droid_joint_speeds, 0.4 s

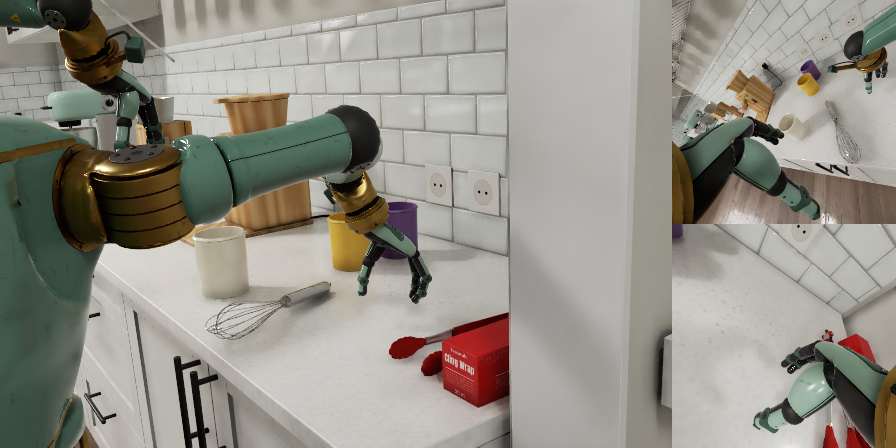R joints 102 46 57 71 -101 -70 103, 485 -341 46, -1 21 -98, 31 -93 -20, 66, tips 13 0 104, 18 78 105, 3 79 105. L joints 145 3 86 97 107 85 -87, 325 -53 290, 0 0 -100, -100 0 0, 81, tips 13 10 103, 18 -89 104, 3 -89 105. Torso joints 755. Camera -469 -483 385, 95 21 -23, 20 -98 -7

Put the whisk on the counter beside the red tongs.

[-0.05, -0.02, 0.14, 0.11, 0.00, 0.30, -0.90, 0.17, 0.000, 0.000, 0.000, 0.000, 0.000, 0.000, 0.000, 0.000, 0.000, 0.00, 0.00, 0.00, 0.00, 0.00, 0.00, 0.00, 0.00, 0.000, 0.000, 0.000, 0.000, 0.000, 0.000, 0.000, 0.000, 0.000, 0.000]
